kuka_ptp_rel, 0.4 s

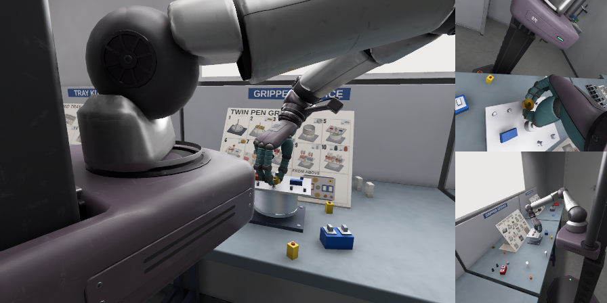R joints 51 75 75 100 -44 91 -118, 395 -3 121, -2 -2 -100, -93 36 1, 19, tips 15 30 124, 23 65 125, 7 64 125, -11 43 56, -22 42 51. Torso joints 786. Base. Camera -107 -240 311, 78 58 -23, 60 -80 1

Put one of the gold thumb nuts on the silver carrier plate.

PTP_REL {A1 -0.03, A2 0.23, A3 -0.30, A4 -0.02, A5 -0.26, A6 -0.23, A7 -0.13}
GRIP(4.3)
